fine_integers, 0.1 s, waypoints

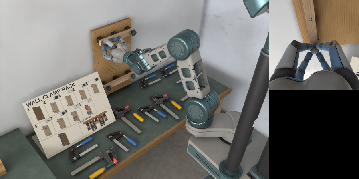R 737 239 416, 99 11 0, -9 79 -60, 26, tips 0 -21 157, 23 0 157, 0 24 157, -22 0 157. Base. Camera -404 855 1119, 65 -45 -61, -57 -83 0
73677,23901,41640,-5838,14723,-4195,2551,0,-2096,15662,2281,0,15704,0,2355,15703,-2163,0,15651,0,0,0

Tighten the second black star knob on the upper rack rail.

73786,24077,41654,-1418,15693,399,1137,0,-1147,15220,536,0,14855,100,618,14863,-618,0,14902,-10,0,1
